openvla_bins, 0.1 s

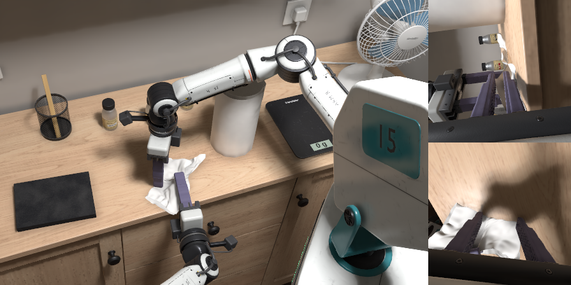R -136 72 1384, -9 64 76, 12 -75 65, 67. L -85 95 1343, -22 -71 67, -4 69 72, 16. Camera 1962, 9 -65 -76

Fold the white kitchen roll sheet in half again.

131 130 126 126 136 139 133 129 129 127 128 126 127 32
